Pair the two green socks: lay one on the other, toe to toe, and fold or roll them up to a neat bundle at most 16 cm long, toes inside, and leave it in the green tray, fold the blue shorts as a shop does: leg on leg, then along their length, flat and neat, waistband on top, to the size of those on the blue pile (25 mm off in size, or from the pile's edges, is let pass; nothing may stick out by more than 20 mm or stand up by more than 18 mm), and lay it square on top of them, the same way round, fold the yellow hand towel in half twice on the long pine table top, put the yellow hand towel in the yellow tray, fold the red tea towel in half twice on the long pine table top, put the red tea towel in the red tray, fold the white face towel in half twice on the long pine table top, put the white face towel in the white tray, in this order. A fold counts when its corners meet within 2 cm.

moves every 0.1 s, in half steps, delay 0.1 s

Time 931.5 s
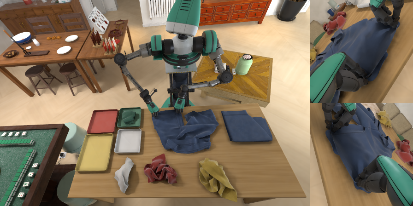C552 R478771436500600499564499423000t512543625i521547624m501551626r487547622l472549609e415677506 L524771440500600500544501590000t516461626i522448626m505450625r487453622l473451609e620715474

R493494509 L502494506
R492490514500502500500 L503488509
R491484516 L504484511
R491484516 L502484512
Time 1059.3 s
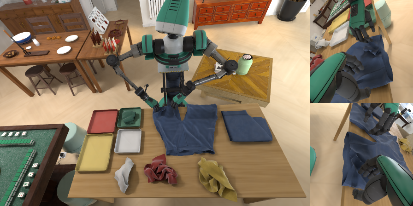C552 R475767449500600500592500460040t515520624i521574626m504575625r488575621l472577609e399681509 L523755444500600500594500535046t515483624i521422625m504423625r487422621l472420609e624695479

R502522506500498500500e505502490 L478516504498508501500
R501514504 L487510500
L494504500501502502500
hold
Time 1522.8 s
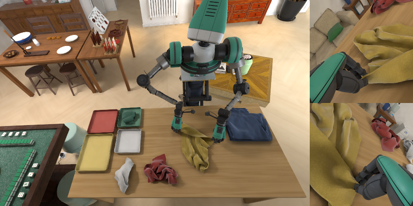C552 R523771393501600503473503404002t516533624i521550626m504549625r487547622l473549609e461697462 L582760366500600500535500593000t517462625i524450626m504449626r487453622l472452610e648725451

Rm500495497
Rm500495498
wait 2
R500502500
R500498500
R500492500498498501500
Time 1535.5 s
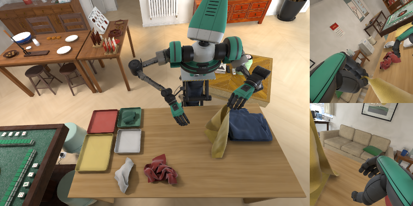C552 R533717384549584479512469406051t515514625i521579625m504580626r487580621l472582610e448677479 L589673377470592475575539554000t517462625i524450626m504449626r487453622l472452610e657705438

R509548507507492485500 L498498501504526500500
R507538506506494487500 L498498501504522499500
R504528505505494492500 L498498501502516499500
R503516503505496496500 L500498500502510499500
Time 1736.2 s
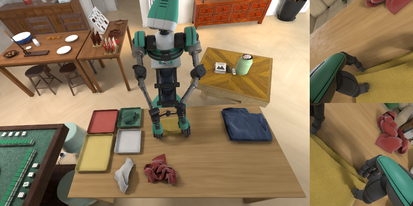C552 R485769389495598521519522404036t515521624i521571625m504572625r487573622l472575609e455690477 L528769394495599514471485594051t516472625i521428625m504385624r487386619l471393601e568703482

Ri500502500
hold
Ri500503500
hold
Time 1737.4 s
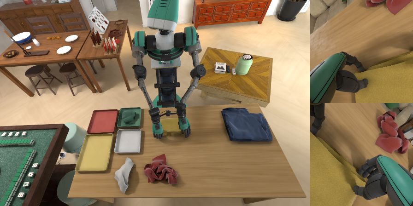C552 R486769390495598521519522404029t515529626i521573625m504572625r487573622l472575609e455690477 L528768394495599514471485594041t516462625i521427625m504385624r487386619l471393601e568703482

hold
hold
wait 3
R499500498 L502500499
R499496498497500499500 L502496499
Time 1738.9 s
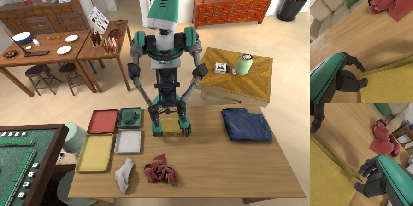C552 R485763389497599513519513403023t516536625i521575626m504573625r487573622l472575609e444685476 L528762392498600508471492595039t517460624i521428625m504385624r487386619l471393601e572701481

R479466506486504497500 L518466502489512498500
R475464507486504497500 L520466503488514496500
R473466508488504496500 L520466503488516496500
R475470507489502498500 L522470502489516498500
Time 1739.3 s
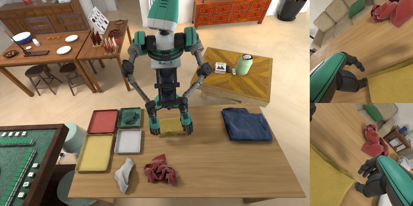C552 R481756389499600503517503401023t516536625i521574626m504573625r487573622l472575609e432678477 L532755392501600499480501598039t517460624i521428625m504385624r487386619l471393601e580701483

R474472510489502498500 L524474502491516499500
R473476514489504498500 L525476504494516500500
R470476518490504497500 L526476505494516500500
R472482517493504498500 L524480506494516500500
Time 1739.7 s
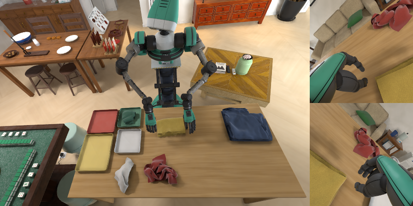C552 R475750391501600494514494401023t516536625i521574626m504573625r487573622l472575609e422674480 L537750392501600492492508599039t517460624i521428625m504385624r487386619l471393601e589700486

R476484515494502500500 L521484505496514500500
R483490511496502500500 L514490503498510501500
R489494506 L509496501500506500500
L504498500
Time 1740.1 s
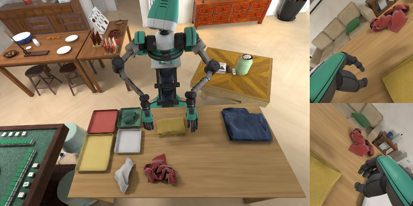C552 R471747394501599489512489401023t516536625i521574626m504573625r487573622l472575609e415672484 L541747393500599489501511599039t517460624i521428625m504385624r487386619l471393601e596699489

R498500501500500500500
hold
hold
R503502501t499489500i500494499m500495500r500496500l500496500 L496502501t499514500i500496500m500526503r500529504l501518507e501494497
R505504502503498501500t499484500i500499499m500501500r500501500l500501500e509494495 L493506503503502501500t498528500i500490500m500530501r500529502l501518508
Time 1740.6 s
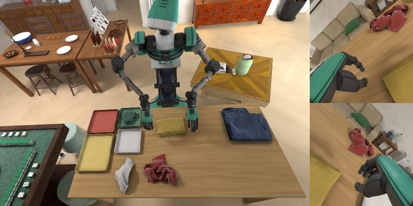C552 R470747394501599489512489401023t516536625i521574626m504573625r487573622l472575609e414672484 L542747393500599489501511599039t517460624i521428625m504385624r487386619l471393601e596699489

R511508500507496502500t499479500i500506499m500507500r500507500l501507500 L486510503506502500500t499532500i500485500m500523500r500521501l502513506
R516510498509494501500t500480500i500514500m500515500r500513500l500515500 L478514504508502499500t499529500i500483500m500502499r500499499l501499500
R522518500511494502500t500481500i500517500m500517500r500517499l500517499 L472520506511504500500t500523500i500483500m500489500r500488500l501492497
R523520500511494502500t500481500i500518500m500518500r500517500l500516497 L469524507513504500500t500520499i500486500m500484500r500485500l500489495
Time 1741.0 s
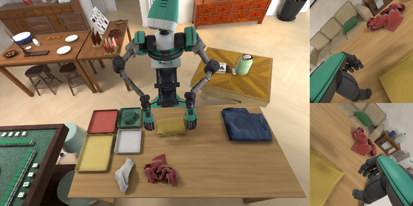C552 R473749394501600494515493401047t515516625i521578625m504578626r487578622l472581609e417672483 L539749394500600493503507600064t515491625i521413626m504412625r487411622l472408608e594699487

R525520499511496502500t500481500i500518500m500518500r500516499l500514495 L470524507513502500500t500513498i500490500m500487500r501490500l500490496
R523520500511496502500t500484498i500515499m500516499r500514500l500510495 L472522506513502500500i500494499r500492500
R523520500511498502500l500508496 L476522505511502500500i500496499r500496500
R523520500509498501500t500495499i500503499m500505500r500507500 L478522504508500499500
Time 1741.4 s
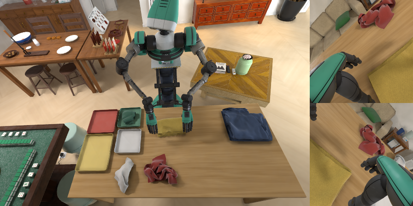C552 R477753394499600502518503402093t515493624i521602625m504600626r487599622l472599605e424674480 L533754396500600503505497600096t515510623i521398625m504395625r488397622l472397603e588700485

R523520500507498502500 L482520504508500499500
R523518500505500502500 L485518501506500500500
R524520502505502502500 L487518500504496500500
R524518502504504500500 L490518502504494500500
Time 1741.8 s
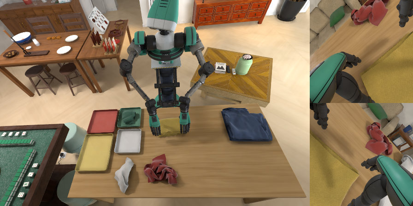C552 R482758395498600509519509402096t515488623i521603625m504606626r487605622l472604602e430677478 L528758396501600509505491599096t515511623i521395624m504395625r487394622l473397603e583700483

R522520500504506500500 L490516502504494500500
R522518500503506501500 L492516501504492499500
R520518501503506501500 L492516501504492499500
R515518501503506501500 L494514500503492501500
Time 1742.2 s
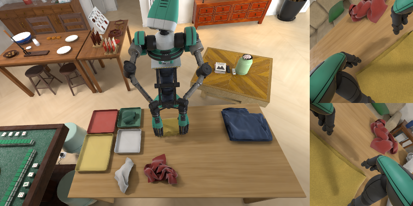C552 R487762395498599512516512402096t515488623i521603625m504606626r487605622l472604602e437680477 L526762397500599512500488599096t515511623i521395624m504395625r487394622l473397603e578701483

R511518502502506499500 L494514500503494501500
R507514502500506500500 L496514501502494499500
R507514502500504500500e515502499 L496514501
R505514502 L496514501500496500500
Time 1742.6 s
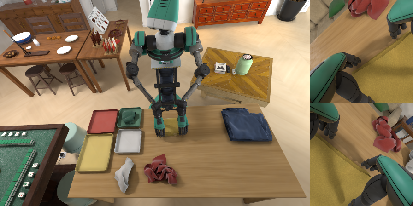C552 R490766395498599514511514402096t515488623i521603625m504606626r487605622l472604602e441683476 L525766397499599514495486599096t515511623i521395624m504395625r487394622l473397603e575702482

R504510500500502500500 L498512501
R504510500 L498508501502498499500
R502506499500502500500 L498506501
hold
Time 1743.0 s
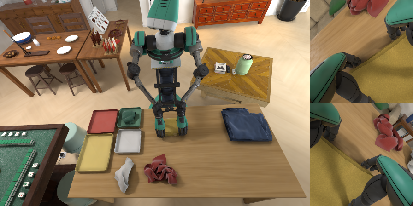C552 R491769395498599514510514401096t515488623i521603625m504606626r487605622l472604602e443684476 L525768397499599515493485599096t515511623i521395624m504395625r487394622l473397603e573703482

R498500501 L501502502
hold
hold
hold
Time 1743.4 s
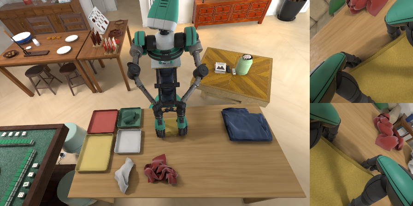C552 R491769395499599514509514401096t515488623i521603625m504606626r487605622l472604602e443684476 L525769397499599515493485599096t515511623i521395624m504395625r487394622l473397603e573703482

hold
hold
hold
Ri500502499
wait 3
Ri500505498
hold
Ri500506498
Ri500506498
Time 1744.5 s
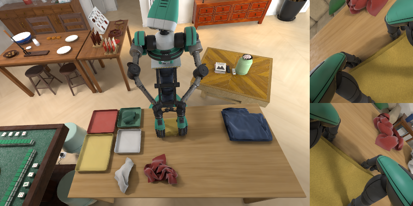C552 R491769395499599514509514401096t515488623i521602625m504606626r487605622l472604602e443684476 L525769397499599515493485599096t515511623i521395624m504395625r487394622l473397603e573703482

Ri500504499
Ri501500500
Ri500498501
hold
hold
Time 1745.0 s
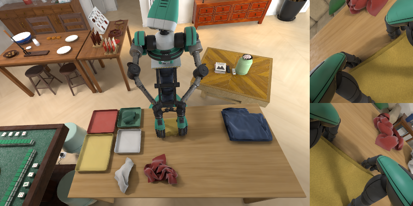C552 R491769395498599514509514401096t515488623i521606624m504606626r487605622l472604602e443684476 L525769397499599515493485599096t515511623i521395624m504395625r487394622l473397603e573703482

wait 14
Rt502508501
Rt502511502
Rt502512502
Rt502514501
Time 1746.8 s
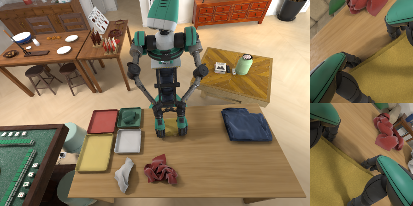C552 R491769395499599514509514401095t516495624i521604625m504606626r487605622l472604602e443684476 L525769397499599515493485599096t515511623i521395624m504395625r487394622l473397603e573703482

Rt502513500
hold
hold
Rt501503500
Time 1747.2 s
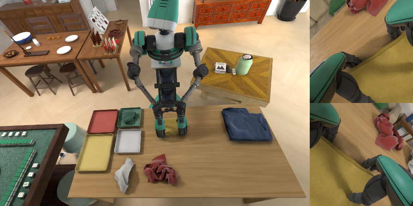C552 R491769395498599514509514401081t518509625i521604625m504606626r487605622l472604602e443684476 L525769397499599515493485599096t515511623i521395624m504395625r487394622l473397603e573703482

Rt500501500
hold
Rt500501500
hold
Lt501498501
Lt503486502
Lt503487502
hold
Lt502489500
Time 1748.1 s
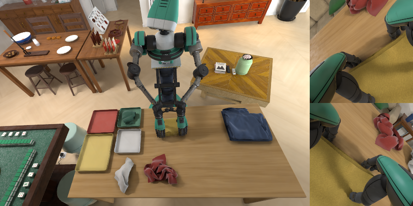C552 R491769395499599514509514401080t518510625i521604625m504606626r487605622l472604602e443684476 L525769397499599515493485599091t517501625i521395624m504395625r487394622l473397603e573703482

hold
hold
hold
hold
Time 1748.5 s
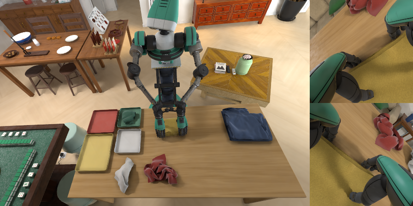C552 R491769395499599514509514401080t518510625i521604625m504606626r487605622l472604602e443684476 L525769397499599515493485599081t519491625i521395624m504395625r487394622l473397603e573703482

hold
L500498500
R500496500 L500496500
R502492499 L500492500
R499490498 L500490500
R500488500 L500486500498500501500
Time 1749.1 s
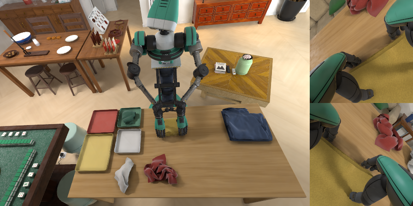C552 R491768395498599514509514401079t518511625i521604625m504606626r487605622l472604602e443683476 L525768397499599515493485599081t519490625i521395624m504395625r487394622l473397603e573703482

R498484501 L502484499
R498480501 L501482497498500501500
R498480501498500501500 L503480497497500499500
R493478498496500500500 L507478497496500500500
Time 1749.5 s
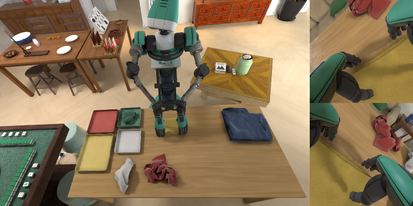C552 R491765395499599514509514401079t519511625i521604625m504606626r487605622l472604602e442682476 L525765397499599514493486599080t519490625i521395624m504395625r487394622l473397603e575702482

R485478499494498500500 L513478500494502500500
R475476501491498499500 L523476500491504499500
R467476502489496498500 L532474499489504500500e546492508
R460474502489496498500e450474510 L534472500487504500500
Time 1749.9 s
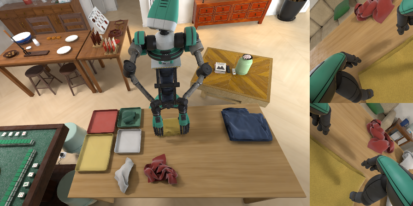C552 R487760395499600508510508401079t519511625i521604625m504606626r487605622l472604602e436678477 L529760396500600508495492600080t519490625i521395624m504395625r487394622l473397603e580702483

R460474502489496498500 L533472498487506500500
R464472501489498498500 L533472496489506500500
R465474503489500498500 L530472495489504500500
R466472500489500498500 L526472495487504500500
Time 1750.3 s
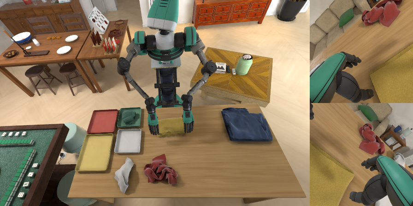C552 R479754395500600499513499401079t519511625i521604625m504606626r487605622l472604602e426674479 L536754395500600499498501600080t519490625i521395624m504395625r487394622l473397603e589700486

R466472500489500500500 L524474495489504500500
R470476500491500499500 L522476496491502499500
R477480500493500498500 L518478496491502499500
R485486499496500500500 L511484496
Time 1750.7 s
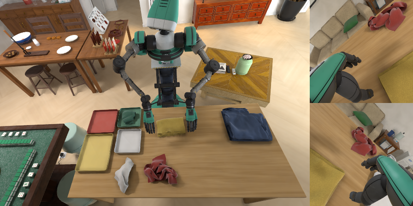C552 R472749394501600491512491401079t519511625i521604625m504606626r487605622l472604602e417671483 L541748394500600491501509600080t519490625i521395624m504395625r487394622l473397603e595699488

R491490499 L506490498
R496494500498500501500 L502496499498500501500
hold
hold
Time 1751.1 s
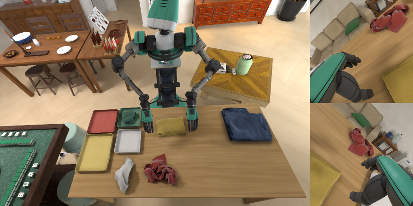C552 R470747394501599489513489401079t519511625i521604625m504606626r487605622l472604602e415670484 L542747393500599489501511599080t519490625i521395624m504395625r487394622l473397603e597698489

L500498500
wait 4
L500498500
hold
hold
hold
R499500503 L499498503
R500500504 L500498504 B502500500
R499500509 L501500508 B504500500
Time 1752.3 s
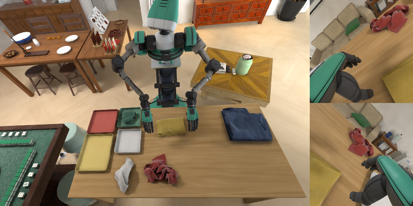C552 R470747394501599489512489401079t519511625i521604625m504606626r487605622l472604602e415670484 L541747393500599489501511599080t519490625i521395624m504395625r487394622l473397603e597698489

R499500509 L499502509 B505500500
R500500511e493492503 L500502511 B506500500
R500498517 L500500517 B508500500
R501500521 L501500521 B510500500
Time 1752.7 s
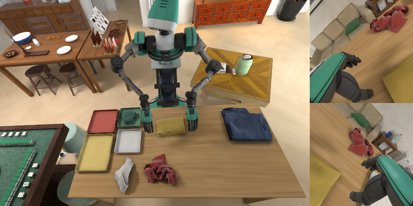C552 R470747394501599489512489401079t519511625i521604625m504606626r487605622l472604602e413670483 L541747393500599489501511599080t519490625i521395624m504395625r487394622l473397603e598699488

R499498520 L500498522 B511501500
R500500523 L498500524e514494510 B512501500
R500500528 L501500525 B513500500
R500500530 L500498528 B514500500
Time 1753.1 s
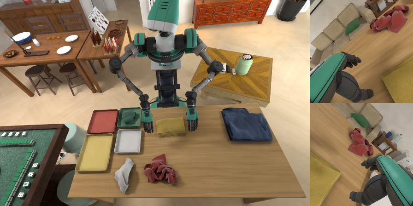C552 R470747394501599489512489401079t519511625i521604625m504606626r487605622l472604602e411669480 L541747393500599489501511599080t519490625i521395624m504395625r487394622l473397603e601699485

R499502530 L499502530 B515501500
R499500530 L499500530 B516501500
R501500532 L501500532 B516500500
R499500532 L500500534 B517500500
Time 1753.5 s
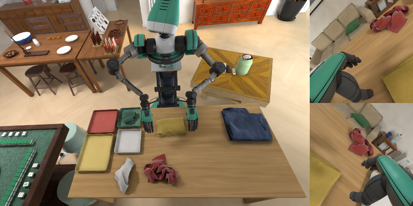C552 R470747394501599489512489401079t519511625i521604625m504606626r487605622l472604602e407669476 L542747393500599489501511599080t519490625i521395624m504395625r487394622l473397603e605699482

R498498535 L496498536 B517501500
R498498535 L498500535 B517501500
R502500533e487494511 L499500532 B516500500
R501500532 L501500532 B516500500
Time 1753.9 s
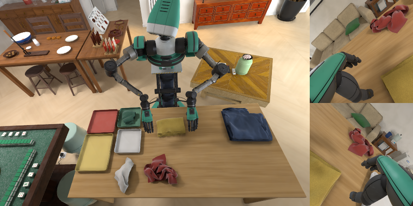C552 R470747394501599489512489401079t519511625i521604625m504606626r487605622l472604602e403670472 L541747393500599489501511599080t519490625i521395624m504395625r487394622l473397603e608700478

R499500530 L499500532 B516501500
R497502531 L499500530 B515501500
R500500528 L500498528 B514500500
R502500527 L500498528 B513500500
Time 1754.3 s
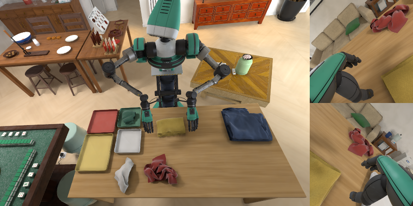C552 R470747394501599489512489401079t519511625i521604625m504606626r487605622l472604602e401669468 L542747393500599489501511599080t519490625i521395624m504395625r487394622l473397603e611700474

R499498526 L498498524 B512500500
R500500522 L500500522 B511500500
R499498520 L501500519 B510500500
R500500517 L499500515 B508501500
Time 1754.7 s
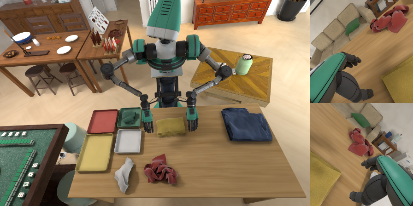C552 R470747394501599489512489401079t519511625i521604625m504606626r487605622l472604602e399670465 L541747393500599489501511599080t519490625i521395624m504395625r487394622l473397603e613700471

R500500513 L500500513 B506501500
R502498510 L500498511e504492500 B505500500
R500498506 L501498508 B504500500
R497500503
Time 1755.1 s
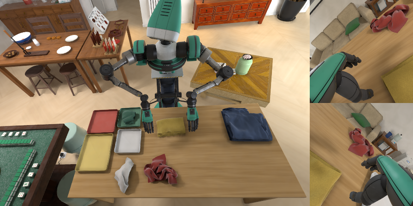C552 R471747394501599489512489401079t519511625i521604625m504606626r487605622l472604602e398670464 L542747393500599489501511599080t519490625i521395624m504395625r487394622l473397603e615699469

hold
R501498502
hold
hold
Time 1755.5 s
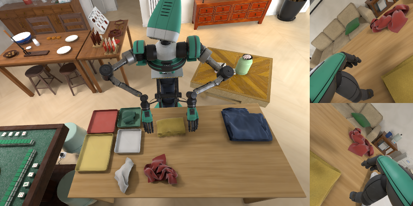C552 R470747394501599489512489401079t519511625i521604625m504606626r487605622l472604602e398670463 L542747393500599489501511599080t519490625i521395624m504395625r487394622l473397603e615699469

hold
R498500501500498500500t496508500i500496501m500496500r500496500l500497502 L501500502498502501500t496491499i500507501m500504500r500504500l500504502
R497500503497494499500i500490501m500491500r500490500l500493504 L504502505498506501500i500512501m500510500r500510500l500508504
R495502508493490498500i500489500m500489499r500488500l500491505 L508502510496512500500i500514501m500512500r500511500l500510505
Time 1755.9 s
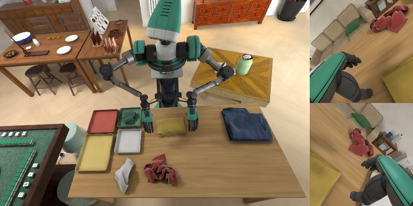C552 R470747394501599489513489402073t517514625i521601626m504604626r487603622l472603603e397670463 L542747393499599488502512599073t517486625i521399625m504397625r487396622l473400605e615699469

R492504512491486499500m500489500r500488500l500491504 L509504514492520501500i500511500m500512500r500511500l500511503
R488506513490480497500i500493499m500488500r500488500l500490504 L513506517490524502500i500511500m500512500r500511500l500511502
R488508513490476495500i500489500m500488501r500488500l500492502 L516508520488528502500i500510500m500512500r500511500l500511501
R489508515488474496500i500488500m500488500r500488500l500489501 L518508519486530503500i500511500m500512500r500511500l500506500
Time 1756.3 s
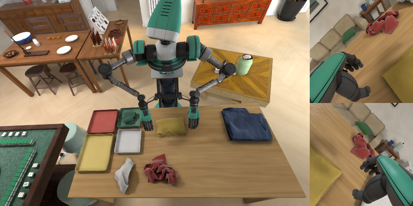C552 R468748396504598483525482405055t515519625i521589625m504589625r487588622l472591609e394671468 L544748396497598483517518597053t515481624i521415626m504412625r487411622l473415609e620697474

R489508515487474494500i500489500m500488500r500489500l500488500 L516510520486530503500t500502500i500506500r500508500l500502500
R489508515489476493500t501502499i500501500m500500499r500497500l500495500 L513510519489530504500t500495500i500501500m500500499r500506500l500501500
R490508514489476493500t501511498i500498500m500499499r500498500l500497500 L511510519489530506500t500501501i500503500m500502500r500502500l500502500
R492508514487474494500t500500499i500496500m500497500r500498500l500498500 L509512518488528507500t500499500r500505500l500504500
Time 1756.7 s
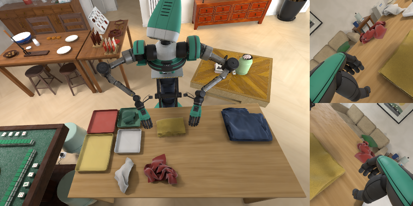C552 R466750399512596476541473413044t515520624i521580626m504579625r487577622l472580609e389673476 L547750399490596475537527589044t515480624i521422626m504420625r487421622l473419609e627692483

R492510512487474494500t500504499i500493499m500495500 L509512518488528507500t501492499i500508499m500506500
R494510513488476492500t500494501i500498500m500499501r500498500 L506510517490528508500t500500499i500502500m500503500
R496508512490476491500t500498501i500499500m501500500 L504510516490528508500t500501500m500503500l500501500
R494510513490474491500t500496501m500498500 L499512515488528509500m500501500
